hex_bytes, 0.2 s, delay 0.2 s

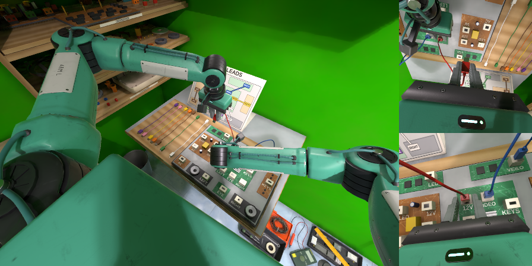R 159 632 405, 42 74 52, 78 0 -62, 30. L 64 441 457, 11 98 14, -79 0 62, 17. Base. Head 32 50. Camera 706, 0 77 64, 100 0 0

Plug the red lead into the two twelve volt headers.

8E88246BC800800800AE97FA7FF81E8097DC7FFFF0800800800800800
